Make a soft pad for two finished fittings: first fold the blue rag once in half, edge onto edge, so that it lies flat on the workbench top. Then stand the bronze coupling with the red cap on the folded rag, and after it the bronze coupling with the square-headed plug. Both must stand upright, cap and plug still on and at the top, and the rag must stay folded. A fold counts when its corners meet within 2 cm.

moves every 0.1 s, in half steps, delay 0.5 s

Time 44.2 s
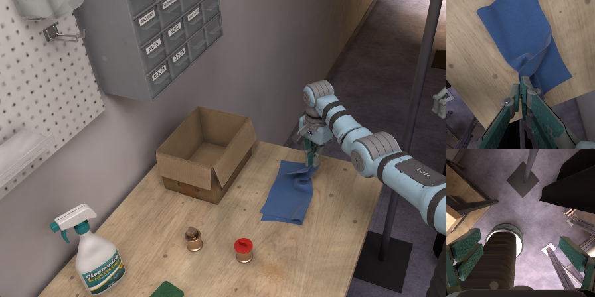C539 R648701519500600500595500531120e665662464 L540717489499600504436496577002e562662431

hold
L480504513510504506500
L463508527519506510500
L458510533523506511500
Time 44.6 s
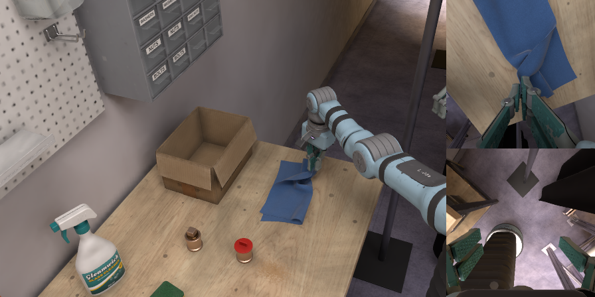C539 R648701519500600500595500531120e665662464 L541719490498600505434495575002e562662431

L459512535525506510500
L461514534526504512500
L463516536526502514500
L466518537526502514500
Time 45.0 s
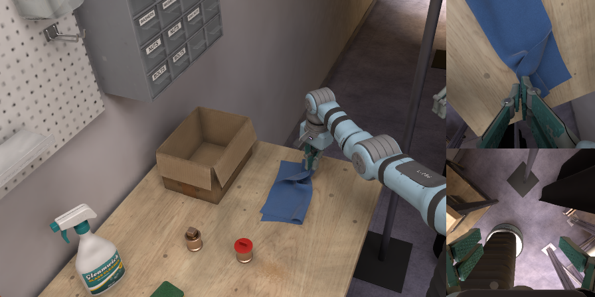C539 R648701519500600500595500531120e665662464 L537720493495599511436488576002e561663430

L468520537528502514500
L470524536530502515500
L473524535530500515500
L485516522521500509500
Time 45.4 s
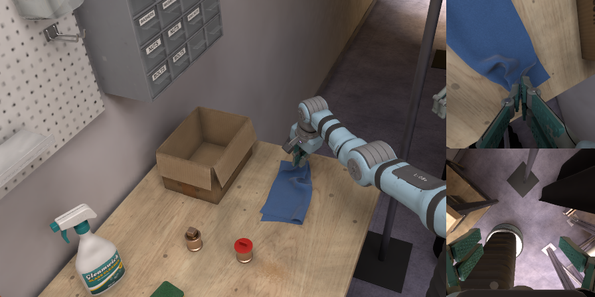C539 R648701519500600500595500531120e665662464 L529723500488595529440470574002e559666428

hold
L498502500502500501500
L500500500
hold
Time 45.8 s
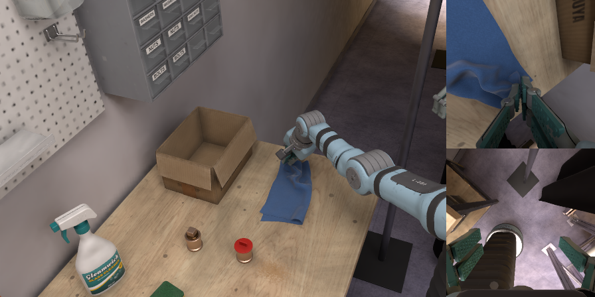C539 R648701519500600500595500531120e666662464 L523728508479586547445450567002e559671426

L500500500502500501500
L497508505509500504500
L495516512516500508500
L494516516521498509500
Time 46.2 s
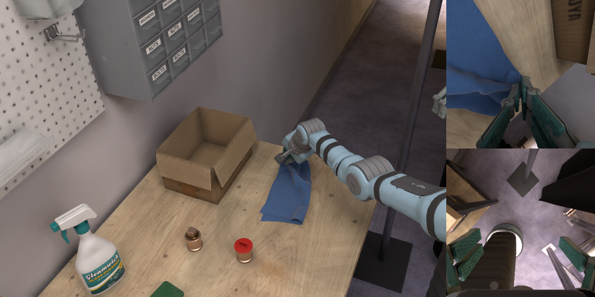C539 R648701519500600500595500531120e665662464 L522729509478584550446447565002e559673425

L493514514521498509524
L495506512514500507500
L494494510
L492490508
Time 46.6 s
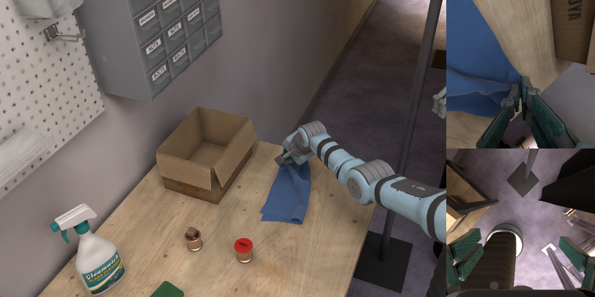C539 R648701519500600500595500531120e665662464 L522731510475580555448441562002e559677424

L494490508
hold
L499496502
hold
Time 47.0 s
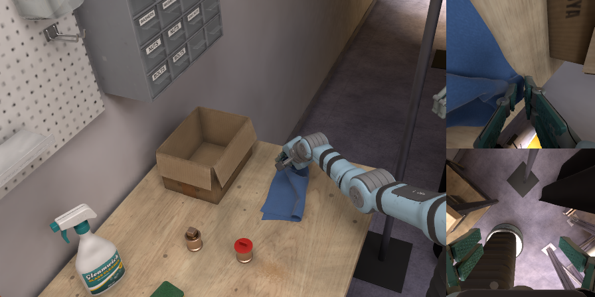C539 R648701519500600500595500531120e665662464 L520732513472573562450433555025e560679422

hold
L503476487488500495500
L508454473474500488500
L512450462468500485500
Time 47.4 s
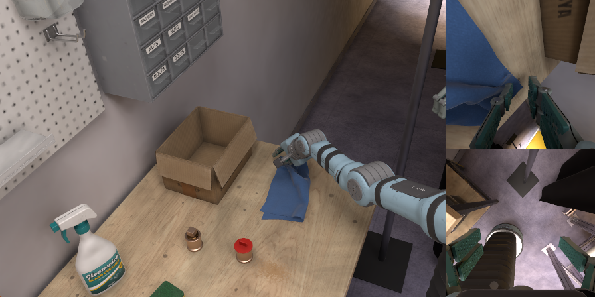C539 R648701519500600500595500531120e665662464 L519730514472573562450433555026e559676424

L512460454468500485500
L513468443468500485500
L512478438468500487500
L508488457477500491500
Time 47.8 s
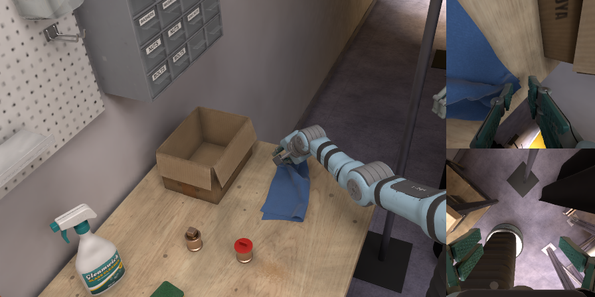C539 R648701519500600500595500531120e665662464 L520726511475579556448440561026e559675424

hold
hold
hold
L490502486491512506540
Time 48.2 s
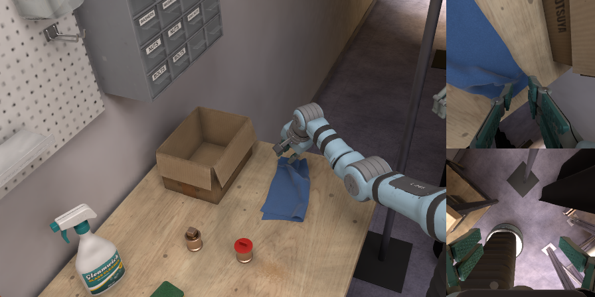C539 R648701519500600500595500531120e665662464 L523718500483591537443460572026e557673424

L480502470485524514540
L475504465481528517540
L476508469479528517540
L479510472479528517540
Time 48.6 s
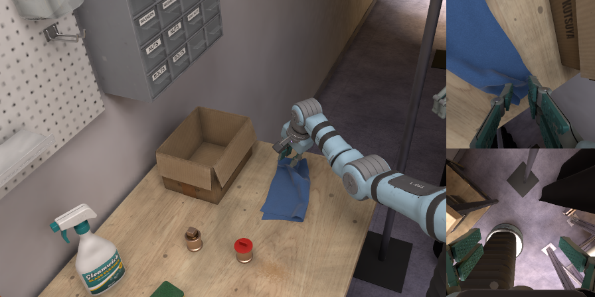C539 R648701519500600500595500531120e665662464 L523718498485593533442465573026e556672425

L481512474481530517528
L484514475481530517500
L484518477479528517500
L487520480481528517500
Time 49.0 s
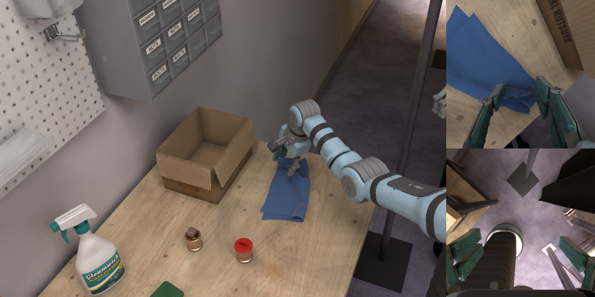C539 R648701519500600500595500531120e665662464 L518719492480595524462469587072e555672424

L488522482481528517500
L490526484481528517500
L491530488483526516500
L494536491488518511500
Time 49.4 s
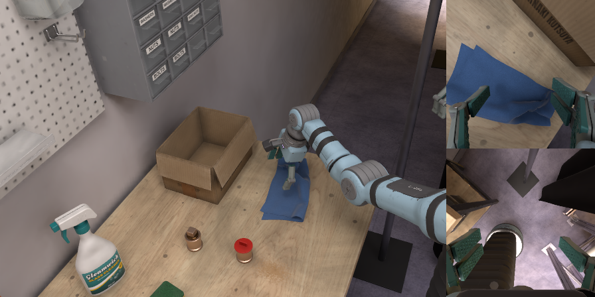C539 R648701519500600500595500531120e665662464 L514723486472595516486479597100e556674423

L497542495493508506500
L499534496499502502500
L500518500
L500508500
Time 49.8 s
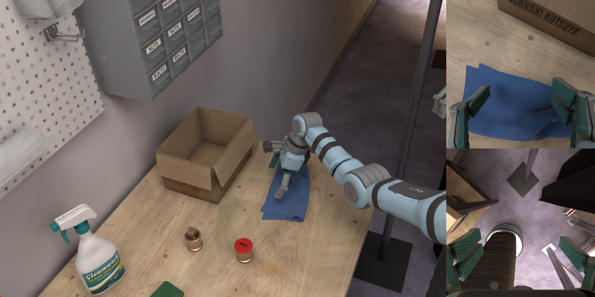C539 R648701519500600500595500531120e665662464 L512728483464593510509493599100e557677422

hold
hold
hold
L500504500
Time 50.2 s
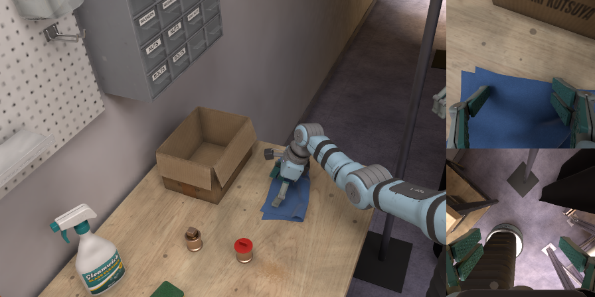C539 R648701519500600500595500531120e665662464 L511735482462592509513496599100e558677423

L502504500500502500500
L516504488500508500500
L533504474500516500500
L545506463500524500500
L553506454500528500500
